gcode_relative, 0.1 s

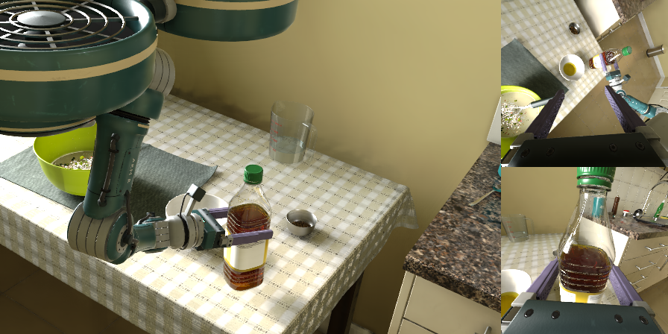R 300 -271 152, 88 -44 -17, -44 -90 1, 76. L 324 48 367, 0 -57 -82, -48 -72 50, 80. Camera -637 -774 924, 75 42 -52, 54 -84 10

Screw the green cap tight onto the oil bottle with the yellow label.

T1 G91 G1 X0.1 Y0.1 Z-2.8 A0.4 B0.0 C0.0 S65.6
